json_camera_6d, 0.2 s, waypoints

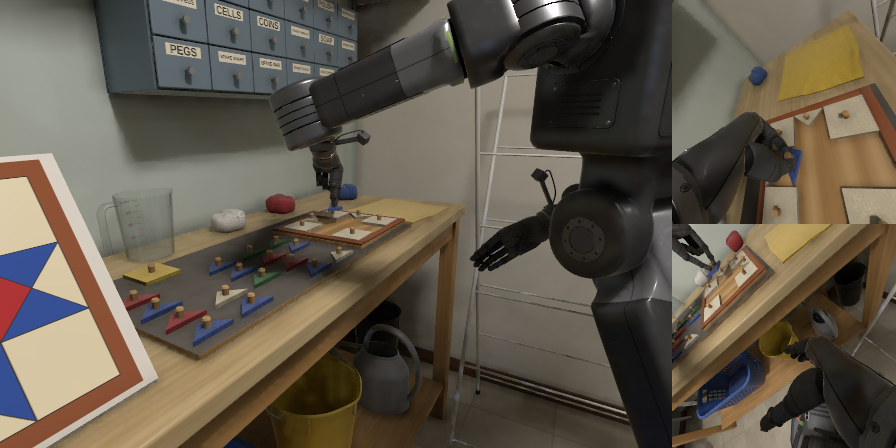R 358 73 913, -71 58 -40, -36 20 91, 96, tips 15 -12 123, 21 106 124, 4 106 125, -13 107 122, -28 104 102. L -3 -63 1076, 1 97 25, -17 25 -95, 1, tips 16 -34 125, 16 -57 126, 6 -44 68, -10 -41 61, -21 -40 55. Base. Camera 305, -1 -97 -26
{"right": {"position": [0.358, 0.073, 0.913], "rotation": [-0.610, -0.789, -0.068, -0.357, 0.197, 0.913], "gripper": 0.096, "thumb": [0.015, -0.012, 0.123], "index": [0.021, 0.106, 0.124], "middle": [0.004, 0.106, 0.125], "ring": [-0.013, 0.107, 0.122], "little": [-0.028, 0.104, 0.102]}, "left": {"position": [-0.003, -0.063, 1.076], "rotation": [0.985, 0.033, -0.169, -0.172, 0.252, -0.952], "gripper": 0.001, "thumb": [0.016, -0.034, 0.125], "index": [0.016, -0.057, 0.126], "middle": [0.006, -0.044, 0.068], "ring": [-0.010, -0.041, 0.061], "little": [-0.021, -0.040, 0.055]}, "base": [0.000, 0.000, 0.000]}

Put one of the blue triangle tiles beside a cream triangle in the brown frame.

{"right": {"position": [0.358, 0.074, 0.913], "rotation": [-0.610, -0.789, -0.068, -0.358, 0.198, 0.913], "gripper": 0.096, "thumb": [0.015, -0.012, 0.123], "index": [0.021, 0.106, 0.124], "middle": [0.004, 0.106, 0.125], "ring": [-0.013, 0.107, 0.122], "little": [-0.028, 0.104, 0.102]}, "left": {"position": [0.027, -0.073, 1.118], "rotation": [0.888, 0.109, -0.448, -0.461, 0.238, -0.855], "gripper": 0.000, "thumb": [0.016, -0.041, 0.124], "index": [0.017, -0.050, 0.124], "middle": [0.006, -0.043, 0.069], "ring": [-0.010, -0.041, 0.061], "little": [-0.021, -0.040, 0.054]}, "base": [0.000, 0.000, 0.000]}
